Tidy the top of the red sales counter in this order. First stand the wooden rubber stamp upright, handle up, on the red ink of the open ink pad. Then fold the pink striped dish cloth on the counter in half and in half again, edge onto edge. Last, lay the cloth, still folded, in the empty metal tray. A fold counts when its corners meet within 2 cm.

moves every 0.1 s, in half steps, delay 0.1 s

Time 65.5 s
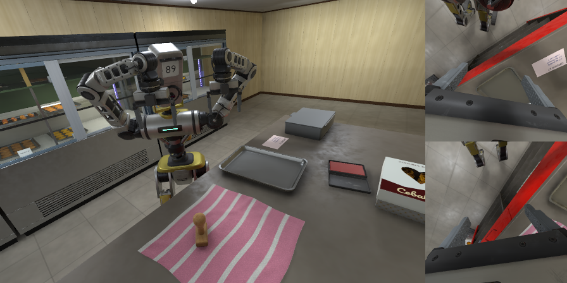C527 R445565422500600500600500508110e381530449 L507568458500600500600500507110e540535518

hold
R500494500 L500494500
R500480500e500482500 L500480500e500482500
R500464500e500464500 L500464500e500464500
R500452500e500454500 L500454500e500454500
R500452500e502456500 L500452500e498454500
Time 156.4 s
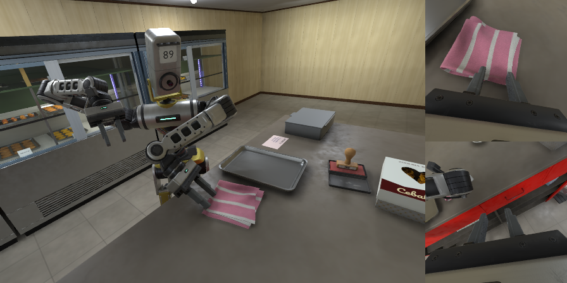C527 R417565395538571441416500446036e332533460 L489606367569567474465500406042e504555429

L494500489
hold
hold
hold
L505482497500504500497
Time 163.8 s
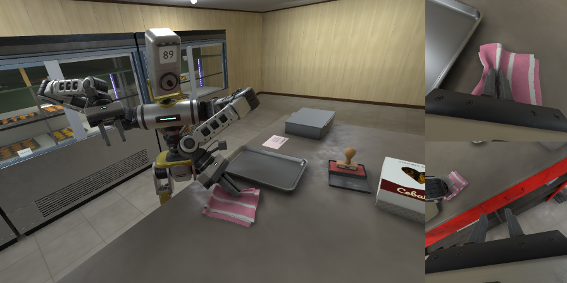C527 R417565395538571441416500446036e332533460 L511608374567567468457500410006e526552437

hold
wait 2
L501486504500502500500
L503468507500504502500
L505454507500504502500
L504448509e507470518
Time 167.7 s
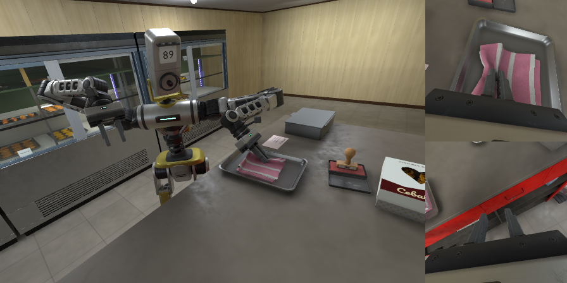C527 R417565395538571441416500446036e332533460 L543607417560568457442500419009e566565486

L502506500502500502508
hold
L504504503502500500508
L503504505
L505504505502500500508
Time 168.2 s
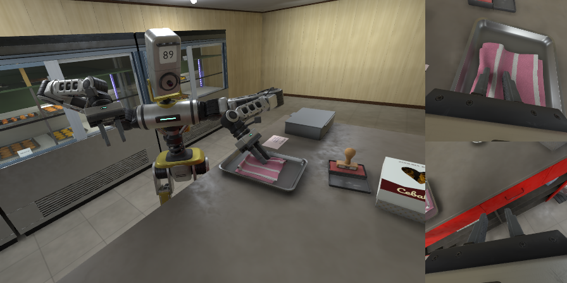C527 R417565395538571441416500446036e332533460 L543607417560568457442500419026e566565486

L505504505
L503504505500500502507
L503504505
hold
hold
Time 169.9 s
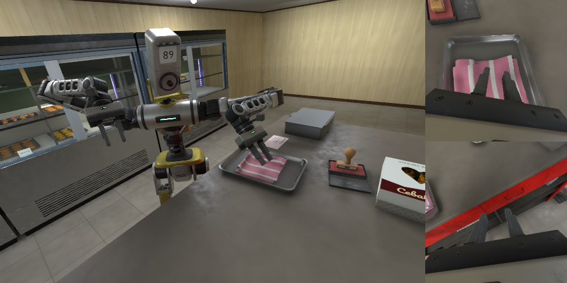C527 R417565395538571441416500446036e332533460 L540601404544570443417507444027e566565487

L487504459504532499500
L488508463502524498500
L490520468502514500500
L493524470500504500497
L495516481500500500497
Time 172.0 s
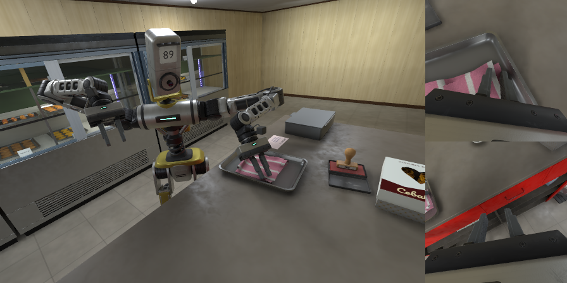C527 R417565395538571441416500446036e332533460 L536607392531572438406511466017e565563482

L496502497501500496500
L496502499503500496500
hold
hold
hold
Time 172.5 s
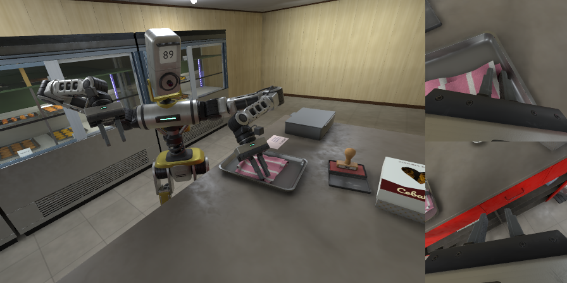C527 R417565395538571441416500446036e332533460 L535607392533571438407514466014e564562480

L498500498
L498496498500500500509
L496496497500500502500
L494498497499500504500
L494502499
L496508499
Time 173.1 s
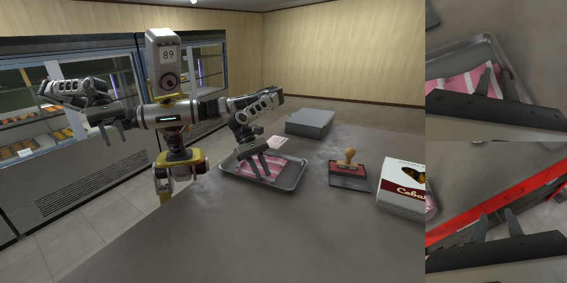C527 R417565395538571441416500446036e332533460 L534607391532572438407512466023e564562480

hold
L500506500500500500497
L500506500500500498500
L500506500503500496496
L498506500503500496500
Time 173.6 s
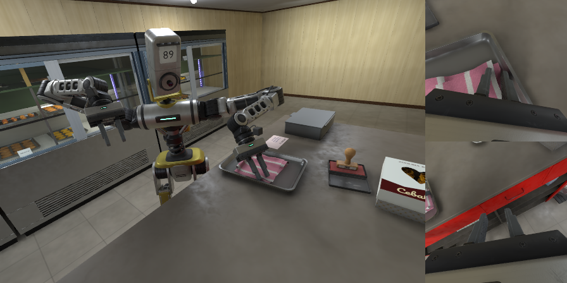C527 R417565395538571441416500446036e332533460 L534607391532571437407513466016e564562479

L498506500503500496497
L498506500503500496500
L498506500503500496497
L498506500503500496500
hold
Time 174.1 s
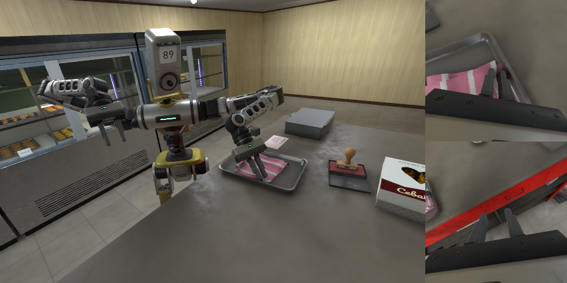C527 R417565395538571441416500446036e332533460 L533607391535570438407517467010e563561477

hold
hold
L500498500
L500486500502500500510
L502464500
L499442506498500502527
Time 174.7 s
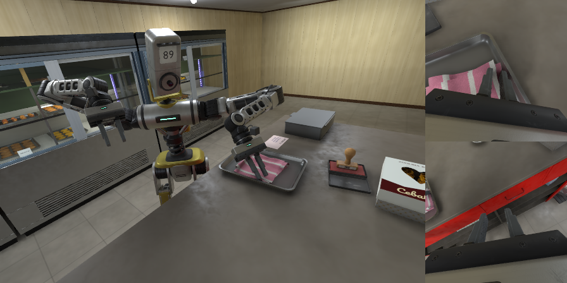C527 R417566395538571441416500446036e332533460 L533605391535571439407518467020e563560477

L492428523493500507500
L483424538488502510522
L479424549483502513500
L478428553483502513511
L482442545486500512500
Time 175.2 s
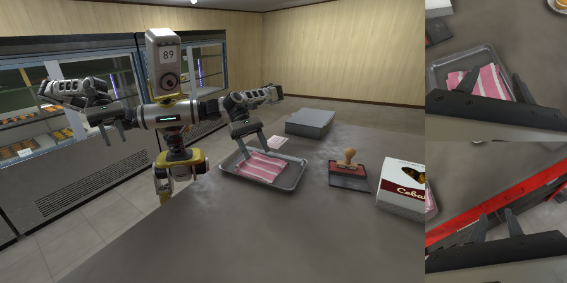C527 R417565395538571441416500446036e332533460 L530586400529567432406507467075e565561485

L486458532490500508500
L491478515495500505500
hold
hold
hold
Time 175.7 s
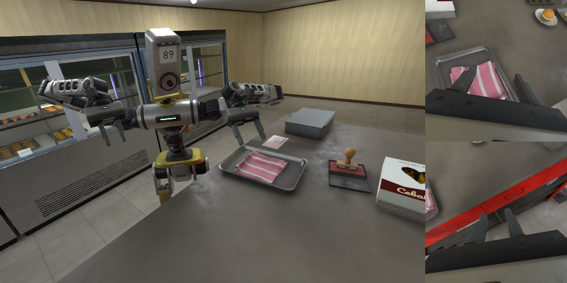C527 R417565395538571441416500446036e332533460 L527578405525564428406500467075e566563490

hold
hold
hold
hold
hold
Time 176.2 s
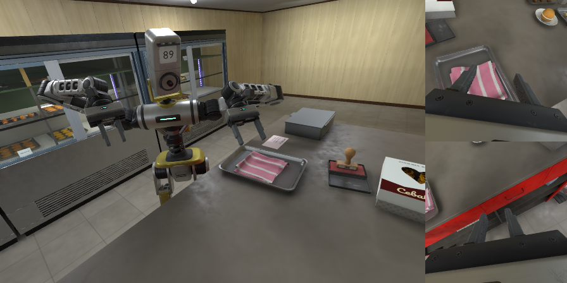C527 R417565395538571441416500446036e332533460 L527579405525564428406500467075e566563490

hold
hold
hold
hold
hold
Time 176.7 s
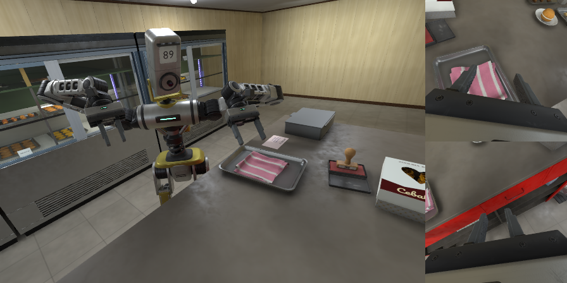C527 R417565395538571441416500446036e332533460 L527579405525564428406500467075e566563490

done
